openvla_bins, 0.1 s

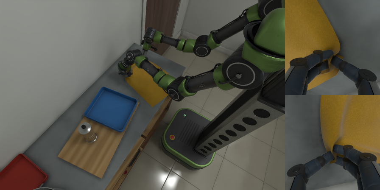R 1 -297 1289, -31 65 69, -26 64 -72, 0, tips 0 -5 141, 12 8 145, -12 6 144. L -118 -148 1191, 1 36 93, -99 10 -3, 0, tips 0 5 142, 12 -7 144, -12 -9 145. Base. Camera 978, 4 -52 -85

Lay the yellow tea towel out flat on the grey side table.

126 127 128 128 128 128 0 128 128 128 128 128 128 128 128 128 126 127 129 128 128 128 0 128 128 128 128 128 128 128 128 128 128 128 128
